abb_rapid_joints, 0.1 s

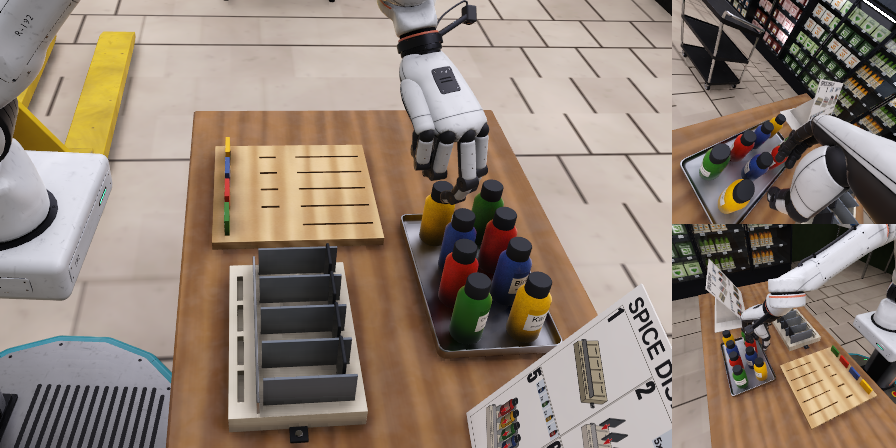R joints -12 32 78 -62 77 69, 745 22 1007, -1 -2 -100, 46 -89 1, 43, tips 22 34 176, 34 98 178, 9 99 178, -14 57 94, -31 55 85. Torso joints 505. Base. Camera 534 -839 1644, 5 76 -65, 100 -1 6
MoveAbsJ [-12.5,32.1,78.2,-62.4,77.4,68.7], vmax, fine, tool0;
g_MoveTo 43.3;
Set_thumb [21.5,33.9,176.3];
Set_index [34.0,98.3,178.2];
Set_middle [8.7,98.7,177.9];
Set_ring [-14.1,57.1,93.9];
Set_little [-30.6,55.3,84.7];
Set_torso [505.0];
Set_base [0.0,0.0,0.0];

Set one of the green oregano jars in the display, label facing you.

MoveAbsJ [-12.1,32.2,78.0,-59.3,69.8,64.2], vmax, fine, tool0;
Set_thumb [21.7,33.8,176.3];
Set_index [34.0,98.4,178.2];
Set_middle [8.7,98.8,177.8];
Set_little [-30.4,55.2,84.7];
